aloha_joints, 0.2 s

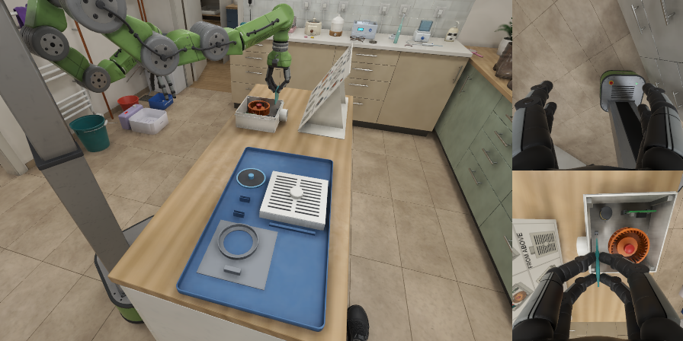R joints 1 42 38 23 134 128 10, 671 -207 149, 0 0 -100, -56 83 0, 1, tips 19 -8 147, 18 9 147, -18 9 146, -18 -8 146. L joints 14 -33 55 93 65 -154 142, 372 268 56, 0 0 -100, 0 -100 0, 126, tips 18 74 147, 18 -74 147, -18 -74 147, -18 74 147. Torso joints 789. Base. Camera -90 -942 581, 51 58 -64, 76 -65 1
[0.238, -0.568, 0.959, 1.619, 1.139, -2.689, 2.472, 1.00, 0.018, 0.074, 0.147, 0.018, -0.074, 0.147, -0.018, -0.074, 0.147, -0.018, 0.074, 0.147, 0.015, 0.728, 0.656, 0.396, 2.347, 2.229, 0.172, 0.01, 0.019, -0.008, 0.147, 0.018, 0.009, 0.147, -0.018, 0.009, 0.146, -0.018, -0.008, 0.146, 0.789, 0.000, 0.000, 0.000]

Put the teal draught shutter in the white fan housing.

[0.237, -0.567, 0.959, 1.618, 1.140, -2.689, 2.473, 1.00, 0.018, 0.074, 0.147, 0.018, -0.074, 0.147, -0.018, -0.074, 0.147, -0.018, 0.074, 0.147, 0.017, 0.719, 0.655, 0.405, 2.351, 2.219, 0.176, 0.00, 0.019, -0.001, 0.144, 0.018, -0.003, 0.142, -0.018, 0.001, 0.143, -0.018, 0.000, 0.143, 0.789, 0.000, 0.000, 0.000]
